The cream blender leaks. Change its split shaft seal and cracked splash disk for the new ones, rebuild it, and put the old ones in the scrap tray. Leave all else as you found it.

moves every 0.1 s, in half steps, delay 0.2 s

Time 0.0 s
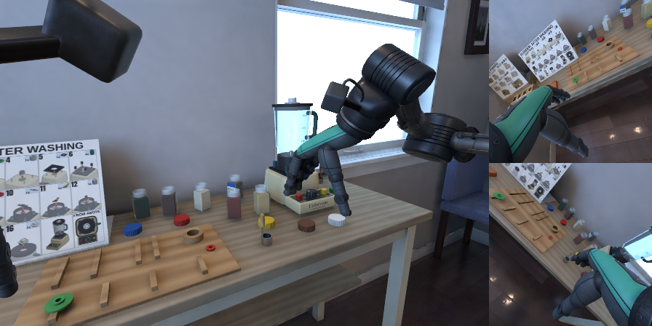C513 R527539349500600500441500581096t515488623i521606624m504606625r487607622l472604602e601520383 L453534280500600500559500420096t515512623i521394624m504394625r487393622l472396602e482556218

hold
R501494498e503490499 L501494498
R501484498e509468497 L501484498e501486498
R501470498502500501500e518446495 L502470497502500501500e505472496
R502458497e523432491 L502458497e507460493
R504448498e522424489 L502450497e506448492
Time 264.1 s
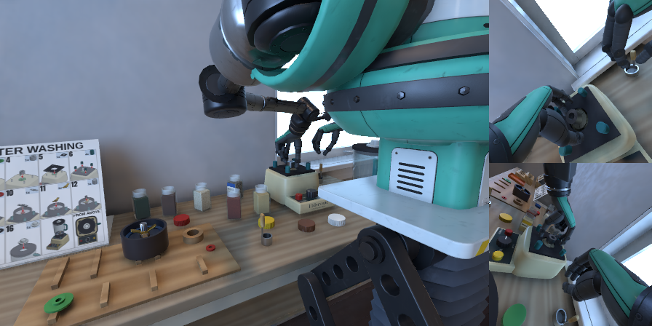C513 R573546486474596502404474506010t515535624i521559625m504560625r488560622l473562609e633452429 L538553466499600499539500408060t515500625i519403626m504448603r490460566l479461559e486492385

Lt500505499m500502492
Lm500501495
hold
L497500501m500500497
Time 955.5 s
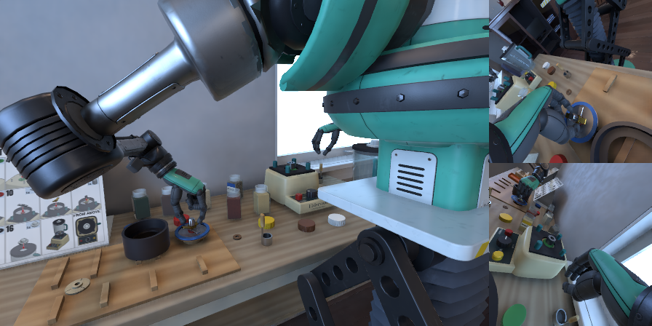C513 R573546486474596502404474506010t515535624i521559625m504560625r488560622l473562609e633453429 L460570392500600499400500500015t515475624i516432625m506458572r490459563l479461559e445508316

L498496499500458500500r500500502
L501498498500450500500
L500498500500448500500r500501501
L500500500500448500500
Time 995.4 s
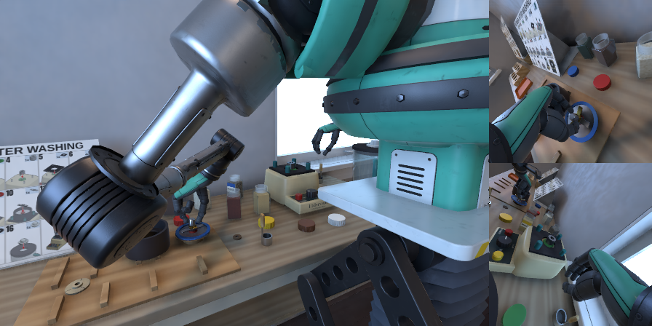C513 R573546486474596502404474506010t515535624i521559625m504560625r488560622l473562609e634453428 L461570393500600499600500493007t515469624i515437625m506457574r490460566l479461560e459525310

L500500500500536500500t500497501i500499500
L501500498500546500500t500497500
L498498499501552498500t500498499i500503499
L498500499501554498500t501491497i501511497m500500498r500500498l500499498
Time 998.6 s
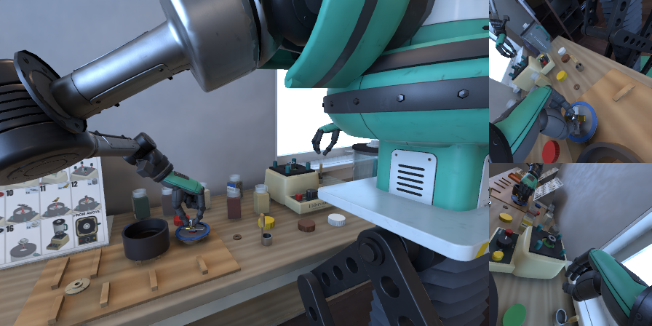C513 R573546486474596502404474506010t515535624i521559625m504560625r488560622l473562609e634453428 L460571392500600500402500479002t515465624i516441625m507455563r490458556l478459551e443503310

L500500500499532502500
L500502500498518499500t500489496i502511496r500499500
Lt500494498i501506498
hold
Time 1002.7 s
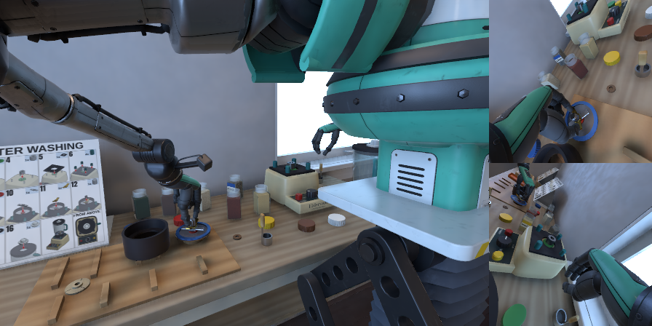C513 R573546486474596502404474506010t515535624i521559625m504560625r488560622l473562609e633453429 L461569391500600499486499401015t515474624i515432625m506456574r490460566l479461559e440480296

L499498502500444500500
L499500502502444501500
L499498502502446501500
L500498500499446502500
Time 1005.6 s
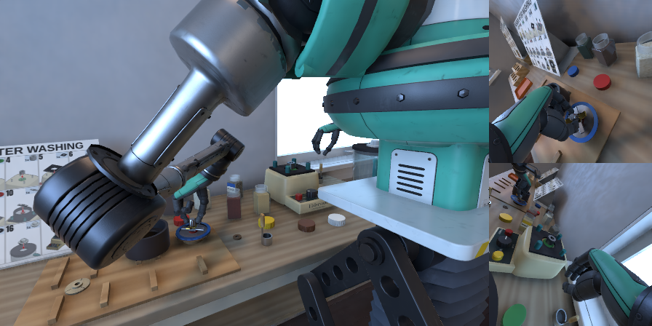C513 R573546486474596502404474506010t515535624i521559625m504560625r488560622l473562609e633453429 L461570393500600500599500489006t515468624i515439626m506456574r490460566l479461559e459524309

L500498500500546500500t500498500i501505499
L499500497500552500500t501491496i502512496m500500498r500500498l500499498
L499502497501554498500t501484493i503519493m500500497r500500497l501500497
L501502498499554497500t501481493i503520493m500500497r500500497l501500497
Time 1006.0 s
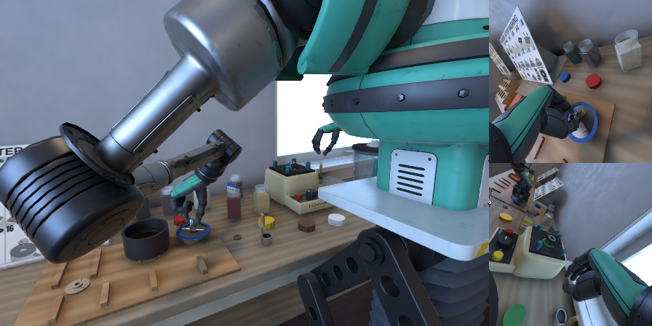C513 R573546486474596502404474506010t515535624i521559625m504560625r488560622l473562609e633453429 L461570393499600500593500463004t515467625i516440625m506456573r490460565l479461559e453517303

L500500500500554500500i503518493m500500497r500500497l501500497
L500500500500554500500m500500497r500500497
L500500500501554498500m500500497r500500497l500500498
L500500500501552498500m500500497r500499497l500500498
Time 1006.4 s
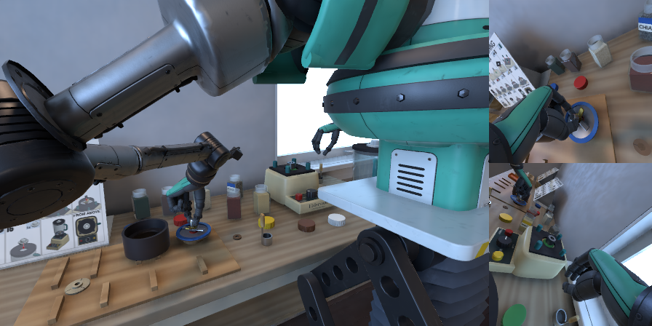C513 R573546486474596502404474506010t515535624i521559625m504560625r488560622l473562609e633453429 L461571392499600499572500431003t515467624i516442625m506456569r490460561l479461555e447504297

L501500498501552498500
L499500497499554497500m500500497r500499498l500499498
L499500497498554499500
L498502499500554500500m500500497r500499498
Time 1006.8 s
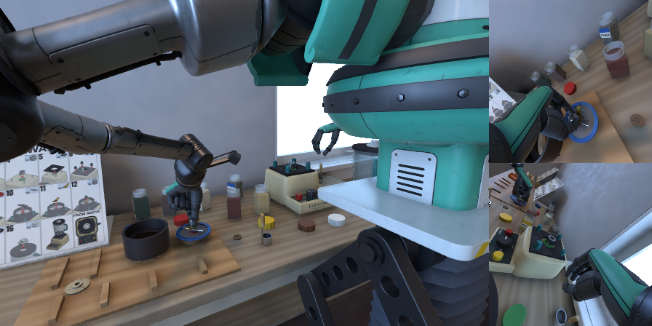C513 R573546486474596502404474506010t515535624i521559625m504560625r488560622l473562609e633453429 L461571392500600499542499409003t515466624i516441625m506456566r490459558l479460553e442491295

L500502500501552498500
L498500499501552498500t502482493m500499498r499499499l500499499
L498500499501552498500
L498502499500554500500
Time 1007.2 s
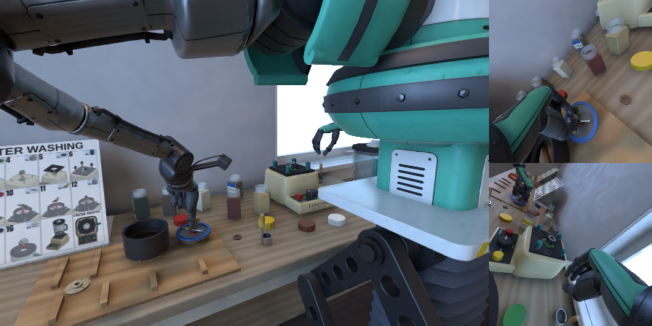C513 R573546486474596502404474506010t515535624i521559625m504560625r488560622l473562609e633453429 L461571392500600499506499400003t515466624i516442625m506455563r490458556l478459552e440482296

L498502499500554500500
L500500500500554500500
L498500499498554499500
L500502500498554499500
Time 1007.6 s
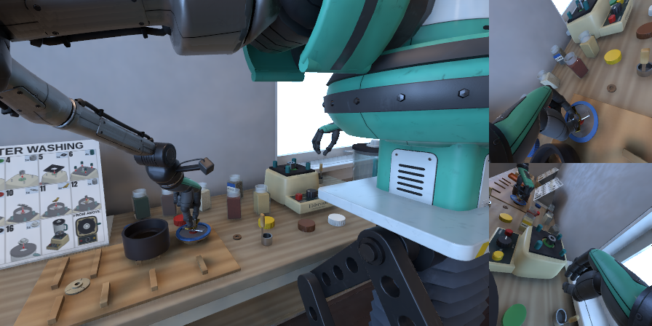C513 R573546486474596502404474506010t515535624i521559625m504560625r488560622l473562609e633453429 L461571392500600499469499405003t515466623i516441625m506454563r490458556l478459551e440482297

L500502500500554500500
L501502498501556498500
L501502498498556499500
L501500498498554499500
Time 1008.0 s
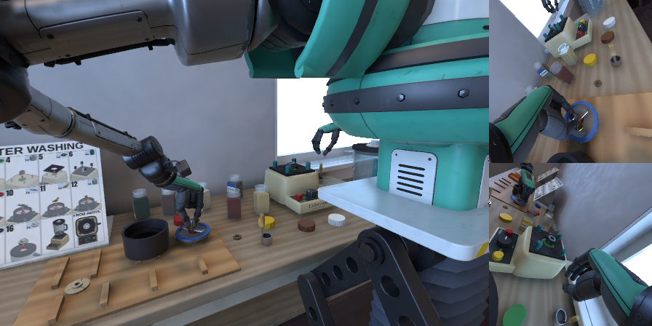C513 R573546486474596502404474506010t515535624i521559625m504560625r488560622l473562609e633453429 L460571392500600500436499423003t515466623i516442625m506454563r490458556l478459551e441489299

L500500500500554500500
L500502500500554500500
L500502500500554500500
L500502500500554500500
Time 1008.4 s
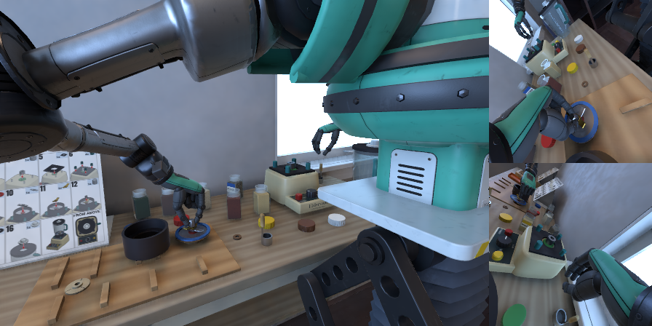C513 R573546486474596502404474506010t515535624i521559625m504560625r488560622l473562609e633453429 L460571392500600500412500452003t515466623i516442625m506454563r490458556l478459551e442498304

L500502500499552502500
L500500500497550501500
L500500500497544501500
L500502500500532500500
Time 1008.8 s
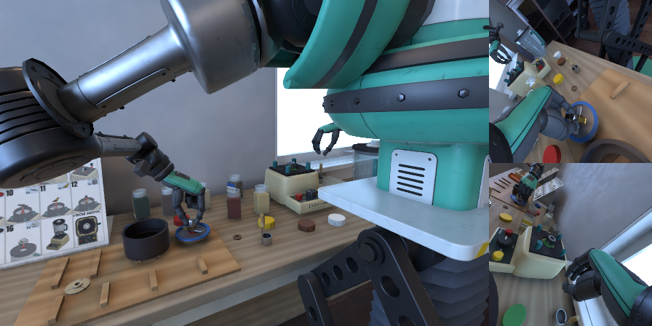C513 R573546486474596502404474506010t515535624i521559625m504560625r488560622l473562609e633453429 L460571392500600500401500487003t515466623i516442625m506454563r490458556l478459551e444504312

L500502500500518500500
hold
hold
hold
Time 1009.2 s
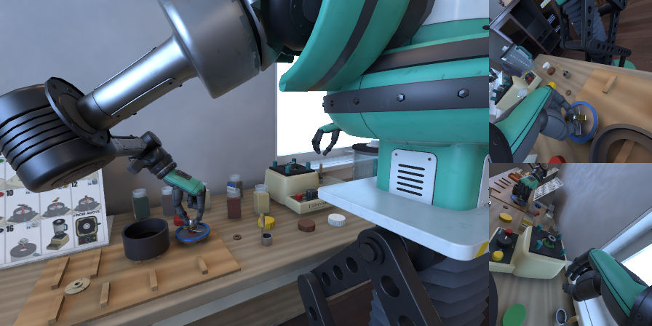C513 R573546486474596502404474506010t515535624i521559625m504560625r488560622l473562609e633453429 L460571392500600499400500503003t515466623i516442625m506454563r490458556l478459551e445506316

L500500500500500500500t501491497i501509497
Lt500501500i500501500
Li500499500
Lt500501500i500498500
Lt500501500i500498500
Lt500502500i499498500
Lt500506500i499493500m500502503r500500503l500500502
Lm500501503r500501504l500501503
Lt500503501m500500505r501503504l501502506
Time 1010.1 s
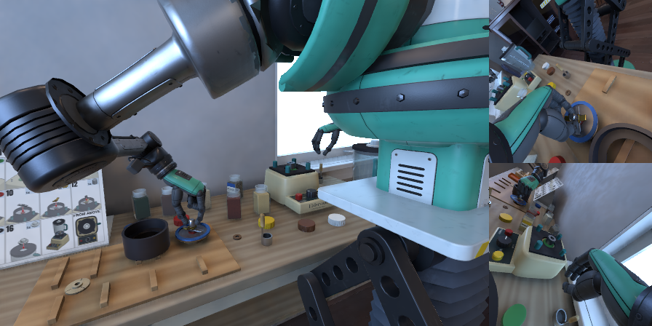C513 R573546486474596502404474506010t515535624i521559625m504560625r488560622l473562609e633453429 L460571392500600499400500503008t515470624i515438625m506455563r490458556l478459551e445506316

Lt500501501m500500504r500501505
L500498500m500502505r500500504l500500503
L500494500m500502504r500499503l500500502
L500492500500496500500m500501504r500500502
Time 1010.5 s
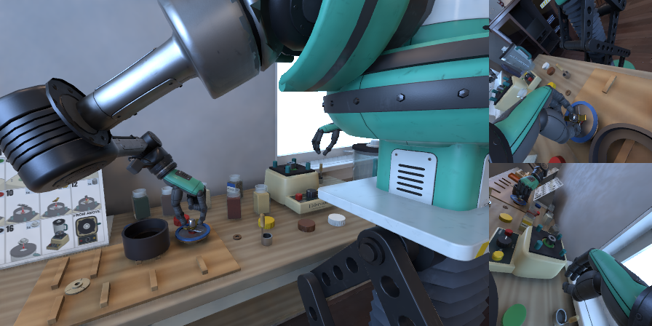C513 R573546486474596502404474506010t515535624i521559625m504560625r488560622l473562609e633453429 L460571392500600499400500503015t515474624i515432625m507456568r490460563l479461557e445506316

L500490500500490500500r500500502
L501492498500478500500l500500501
L498494499500464500500m500499501
L498498499500454500500
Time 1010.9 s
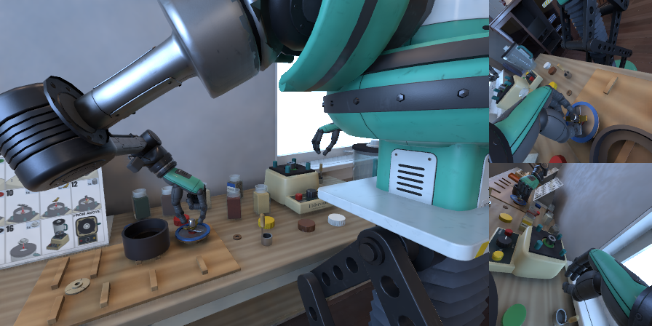C513 R573546486474596502404474506010t515535624i521559625m504560625r488560622l473562609e633453429 L460569392500600499400500495015t515474625i515432625m507458573r490460566l478461559e444505314

L500498500500448500500m500499501
L501498498500446500500
L501498498502446501500
L501500498502448501500
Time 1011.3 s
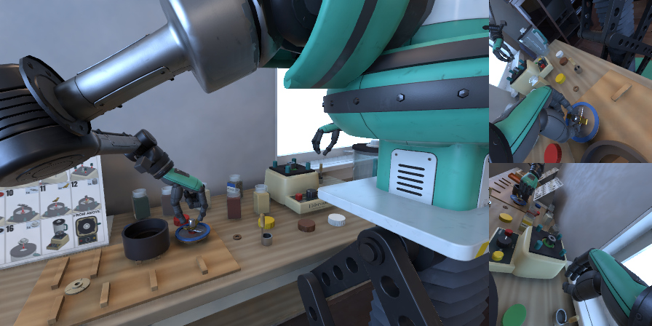C513 R573546486474596502404474506010t515535624i521559625m504560625r488560622l473562609e633453429 L460569392500600499406500466015t515474625i515432625m507457574r490460566l478461560e443500306

L500500500500448500500
L499500502500446500500
L500500500502446501500
L500502500502446501500
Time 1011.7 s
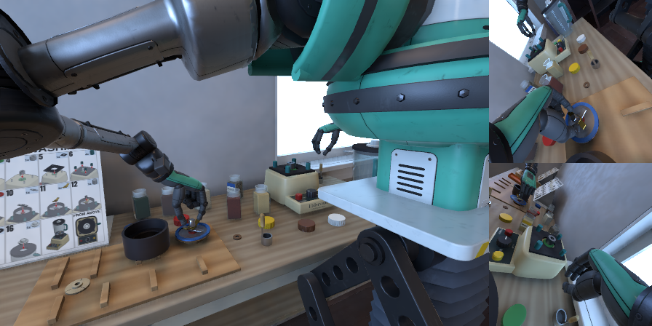C513 R573546486474596502404474506010t515535624i521559625m504560625r488560622l473562609e633453429 L460569392500600499425499434015t515474625i515432625m507457574r490460566l478461560e441492300

L501500498500448500500
L501498498500448500500
L501498498500446500500
L501500498500446500500
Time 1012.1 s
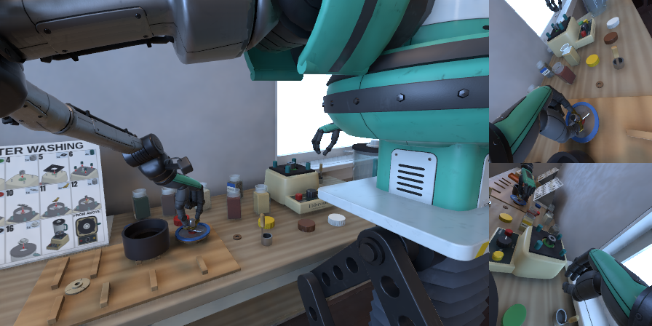C513 R573546486474596502404474506010t515535624i521559625m504560625r488560622l473562609e633453429 L461569392500600499454499411015t515474625i515432625m507457574r490460566l478461560e440483297

L500500500500446500500
L500500500500446500500
L499498502502446501500
L499498502502446501500
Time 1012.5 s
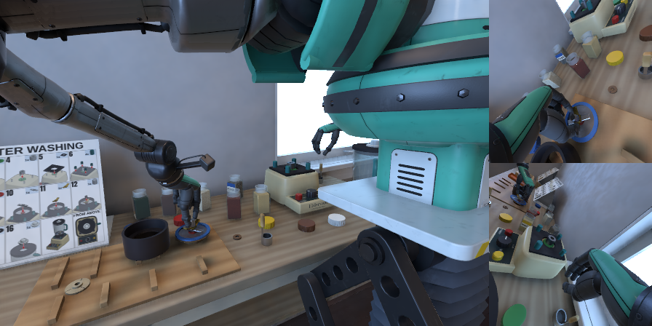C513 R573546486474596502404474506010t515535624i521559625m504560625r488560622l473562609e633453429 L461569391500600499490499401015t515474625i515432625m507457574r490460566l478461560e440480296

L499498502502444501500
L500498500500444500500
L500498500499446502500
L500500500499446502500
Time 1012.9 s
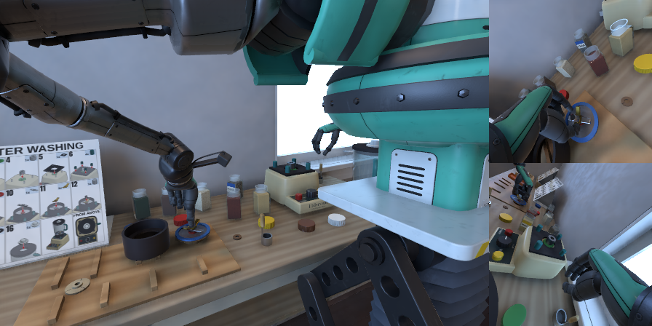C513 R573546486474596502404474506010t515535624i521559625m504560625r488560622l473562609e633453429 L461569392501600500532500405015t515474625i515432625m507457574r490460566l478461560e441485296

L500500500500446500500
L503500499500446500500e519566511
L500500500499446502500
L502500501499448502500
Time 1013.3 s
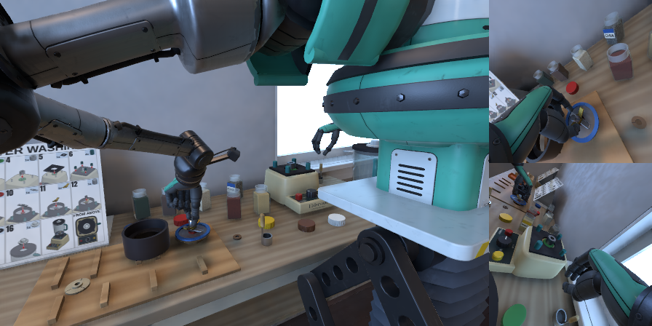C513 R573546486474596502404474506010t515535624i521559625m504560625r488560622l473562609e633453429 L461569392501600500561499421015t515474625i515432625m507457574r490460566l478461560e444497296

L500502500499448502500
L501502498499446502500
L502500501500446500500
L503502499498448499500
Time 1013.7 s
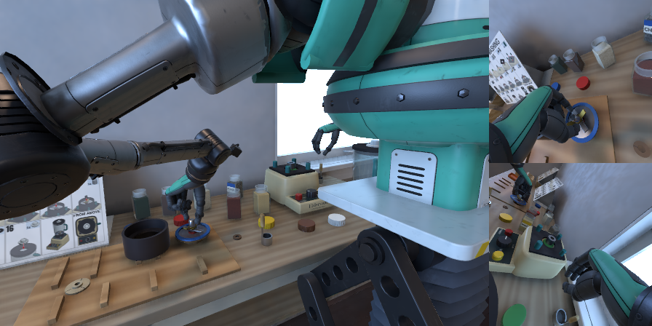C513 R573546486474596502404474506010t515535624i521559625m504560625r488560622l473562609e633453429 L461569392500600500586500449015t515474625i515432625m507457574r490460566l478461560e450511301

L500502500497450501500
L500504500499458502500
L500502500499470502500
L501502498500482500500
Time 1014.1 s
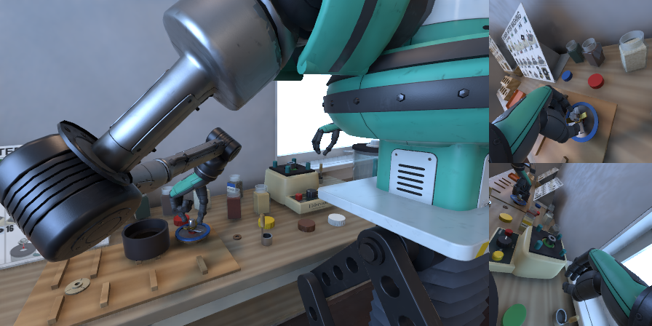C513 R573546486474596502404474506010t515535624i521559625m504560625r488560622l473562609e633453429 L461569392500600500599500483015t515474625i515432625m507457574r490460566l478461560e457522308

hold
hold
hold
L499502502t500494500i500505500
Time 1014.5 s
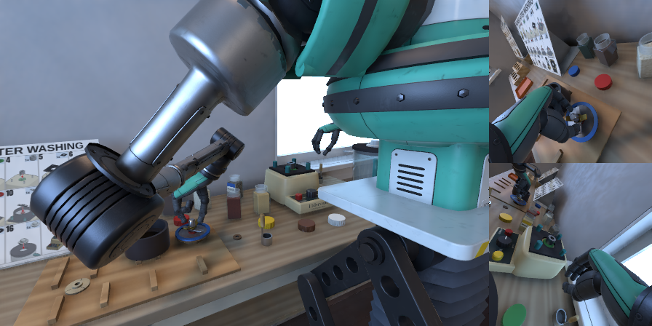C513 R573546486474596502404474506010t515535624i521559625m504560625r488560622l473562609e633453429 L461570392500600500600500494015t515474625i515432625m507457574r490460566l478461560e459524309

L499504502
L500504500t500494500i500505500
L500502500t501495500i501505500
L500500500500504500500t500495500i500505500
L500500500500510500500t500495500i500501500
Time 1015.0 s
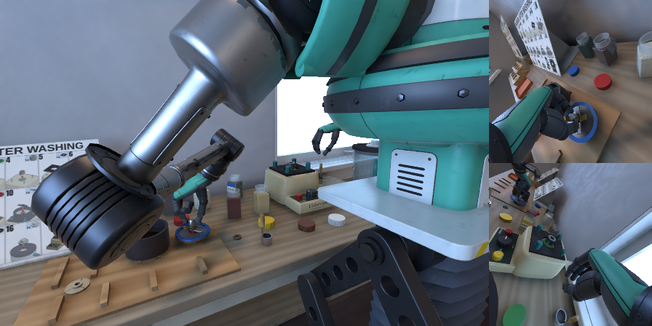C513 R573546486474596502404474506010t515535624i521559625m504560625r488560622l473562609e633453429 L461570392500600500600500494006t515468625i515437626m507457574r490460566l478461560e459524309

L500500500500522500500t501493498i501507498
L500502500500536500500t502486495i503515495m500500497r500500497l501500497
L498502499500546500500t502481492i504521492
L500500500500552500500m500500497r500500497
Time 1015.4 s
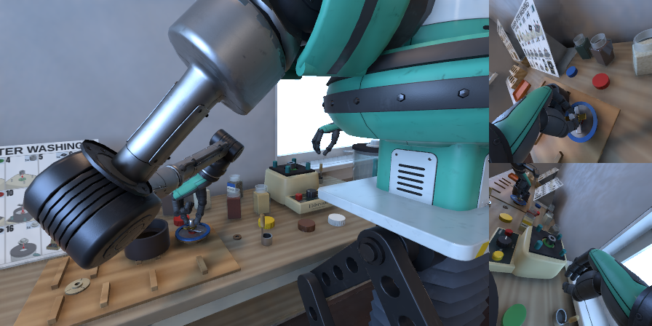C513 R573546486474596502404474506010t515535624i521559625m504560625r488560622l473562609e633453429 L461570392500600500599500484003t515466625i515439626m507457574r490460566l478461559e456521306

L500500500500554500500t501480493i503521492m500500497r500500497l501500498
L500500500501554498500m500500497l500500498
L500500500501554498500t502480493m500500497r500500497l500500498
L501500498500552500500m500500497r500500497l500500498
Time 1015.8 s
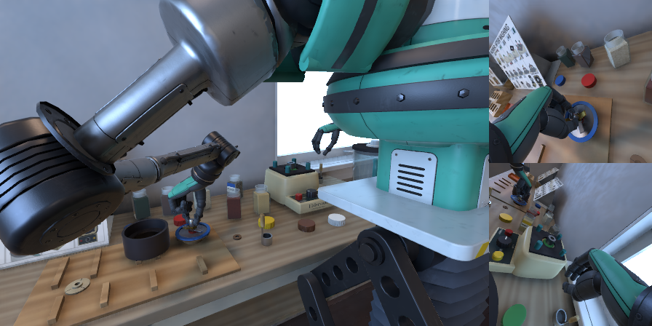C513 R573546486474596502404474506010t515535624i521559625m504560625r488560622l473562609e633453429 L461571392500600499586500450001t515465624i517440625m507456569r490460562l479461556e450510299

L501500498498552499500
L500500500499554497500t504480492m500500497r500499497l500499498
L500500500501554498500
L500500500501554498500
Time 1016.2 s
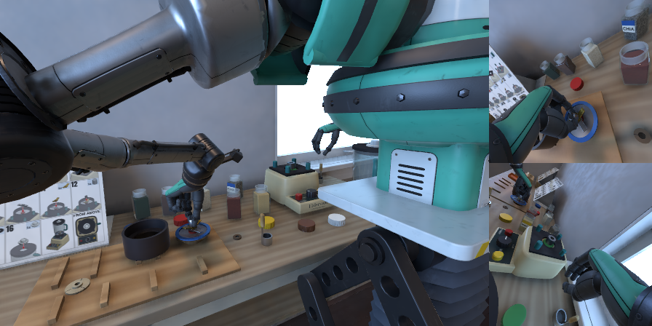C513 R573546486474596502404474506010t515535624i521559625m504560625r488560622l473562609e633453429 L461571392500600499562499422001t514465624i517440625m507456566r490460559l479460553e444497296

L500502500501552498500m500499498r500499499l500499499
L498500499501552498500
L500500500500554500500
L500502500498554499500t504480493r499499499
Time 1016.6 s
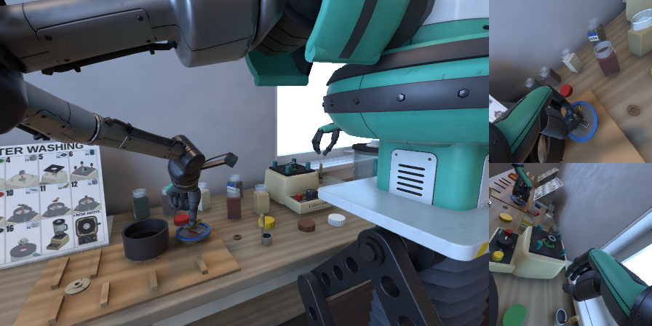C513 R573546486474596502404474506010t515535624i521559625m504560625r488560622l473562609e633453429 L461571392500600500529500404002t515465624i517441625m507456563r490458557l478459552e441485296

L500500500498554499500
L498500499500552500500
L498502499500552500500
L498502499500554500500
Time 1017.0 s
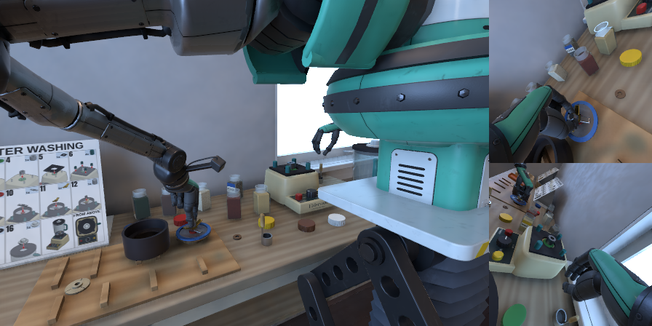C513 R573546486474596502404474506010t515535624i521559625m504560625r488560622l473562609e633453429 L461571392500600499491499400002t516465624i517441625m507455563r490458556l478459551e440481296

L500502500498556499500
L501500498499554497500
L501500498499554497500
L501502498500554500500
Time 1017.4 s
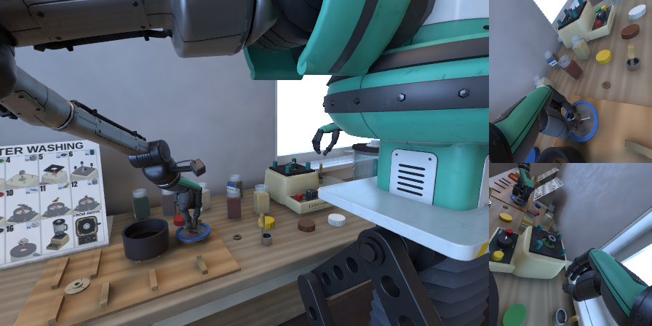C513 R573546486474596502404474506010t515535624i521559625m504560625r488560622l473562609e633453429 L460571392500600499456499410002t516465624i517441625m507455563r490458556l478459551e440485298

L502502501500556500500
L501502498500556500500
L501502498500554500500
L500502500500554500500
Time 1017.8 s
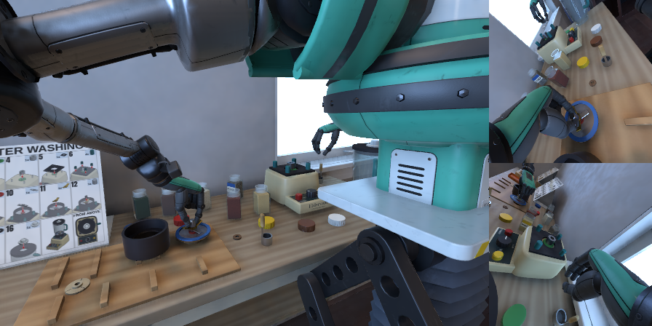C513 R573546486474596502404474506010t515535624i521559625m504560625r488560622l473562609e633453429 L460571392500600499426500433002t517465624i517441625m507455563r490458556l478459551e441494301

L500502500498554499500
L501502498497554501500
L501500498499554502500
L501502498499552502500
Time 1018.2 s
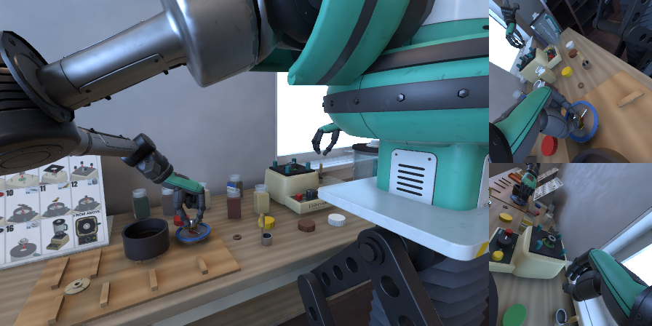C513 R573546486474596502404474506010t515535624i521559625m504560625r488560622l473562609e633453429 L460571392501600500406501465002t517465624i517441625m507455563r490458556l478459551e443502308

L498502499500544500500
L498500499500530500500
L498500499499518502500
hold
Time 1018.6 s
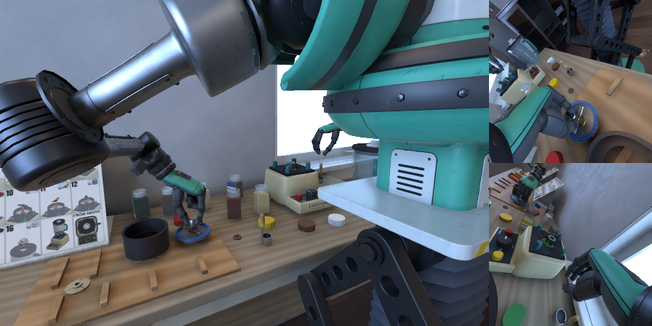C513 R573546486474596502404474506010t515535624i521559625m504560625r488560622l473562609e633453429 L460571392500600500400500498002t516465624i517441625m507455563r490458556l478459551e444506315

hold
L501502498
hold
hold
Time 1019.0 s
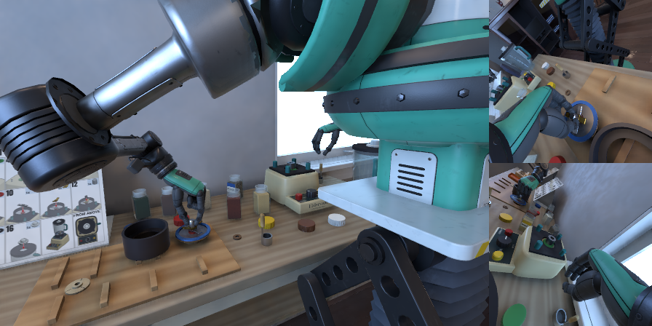C513 R573546486474596502404474506010t515535624i521559625m504560625r488560622l473562609e633453429 L460571392500600499400500503004t516466625i517440626m507455563r490458556l478459551e445506316

L500500500t502485495i501514495
Lt501495499i500505499
Lt500501500i500499500
Lt500501500
Lt500501500i500498500
L500500500t500502500i500498500
Lt500506500i500495500m500500502r500501501l500501501
Lt499507500i499494500m500501506r501503503l500501504
Lr500501506l500501503
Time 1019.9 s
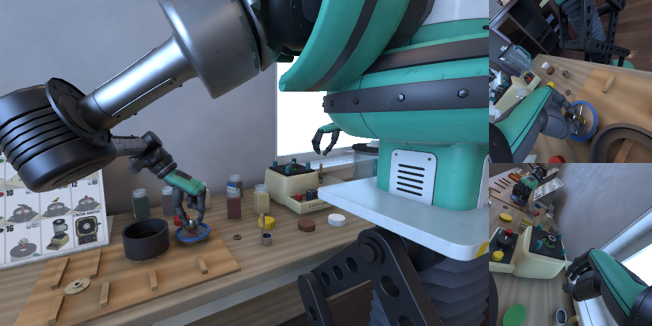C513 R573546486474596502404474506010t515535624i521559625m504560625r488560622l473562609e633453429 L460571392499600499400499503009t516470625i517436626m507455563r490458556l478459551e445506316

Lm499500506r500501505l501501506
Lm499500506l501501504
Lr500500502l501501504
Lr500500502
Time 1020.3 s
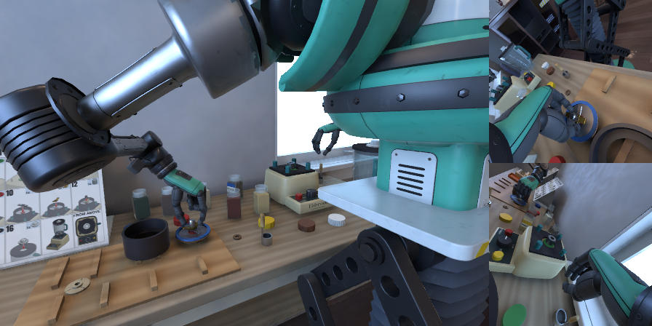C513 R573546486474596502404474506010t515535624i521559625m504560625r488560622l473562609e633453429 L460571392499600499400499503015t515475625i516432626m506456571r490460562l479461558e445506316

L500496500m500500501r500500502
L501492498m500500501r500500502
L501490498500492500500r500500502
L501490498500484500500i499500500
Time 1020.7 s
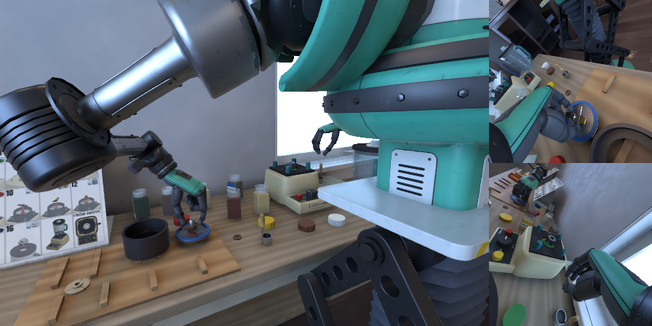C513 R573546486474596502404474506010t515535624i521559625m504560625r488560622l473562609e633453429 L460570392499600499400499503016t515475625i516431626m506457574r490460565l479461560e444506316

L500492500500470500500
L500496500500458500500
L500498500501450498500
L500498500501448498500
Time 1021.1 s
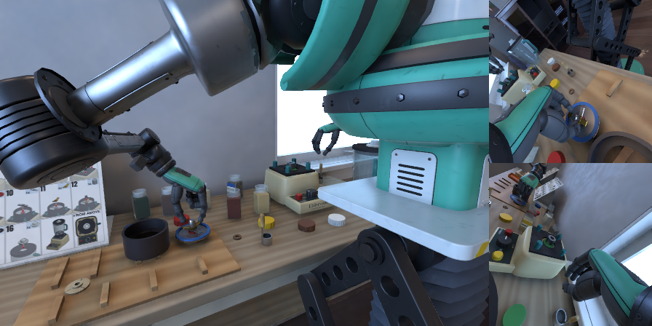C513 R573546486474596502404474506010t515535624i521559625m504560625r488560622l473562609e633453429 L460569392499600499401499484016t515475625i515431626m506457574r490460566l479461560e444503312

L498500499500448500500
L500500500500448500500
L500500500502446501500
L500500500502446501500
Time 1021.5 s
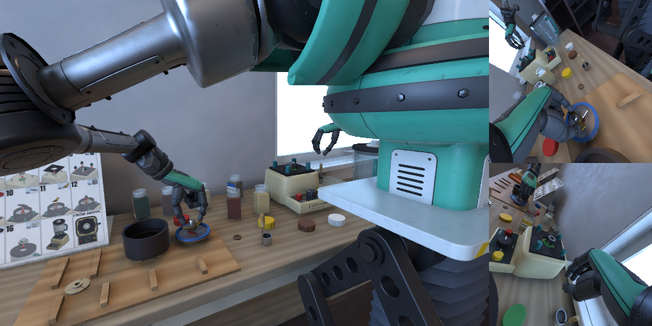C513 R573546486474596502404474506010t515535624i521559625m504560625r488560622l473562609e633453429 L460569391500600499414499449016t515475625i515431626m506457574r490460566l479461560e442497303

L500500500502446501500
L500500500500448500500
L501500498500448500500
L501500498500446500500
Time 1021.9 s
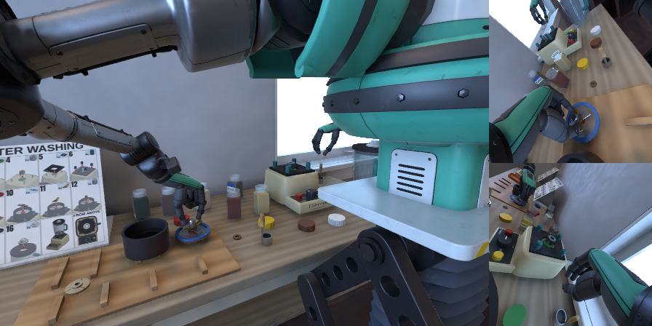C513 R573546486474596502404474506010t515535624i521559625m504560625r488560622l473562609e633453429 L460569391500600499439499421016t515475625i515431626m506457574r490460566l479461560e441488298

L501500498502446501500
L501500498500446500500
L500498500500446500500
L500498500500446500500
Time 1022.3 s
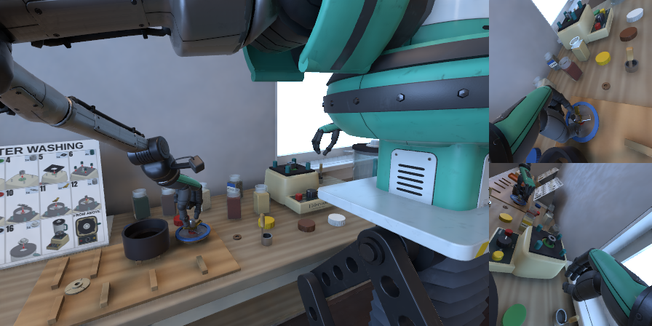C513 R573546486474596502404474506010t515535624i521559625m504560625r488560622l473562609e633453429 L461569391500600499476499403016t515475625i515431626m506457574r490460566l479461560e440481296

L500498500502446501500
L499500502502446501500
L501500503502446501500
L501500503500444500500
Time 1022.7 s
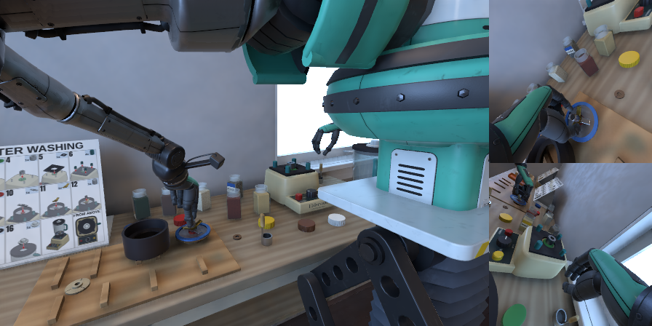C513 R573546486474596502404474506010t515535624i521559625m504560625r488560622l473562609e633453429 L461569391500600499509499400016t515475625i515431626m506457574r490460566l479461560e440480296

L499498502500444500500
L500498500500446500500
L500500500499446502500
L500500500499446502500e518566510
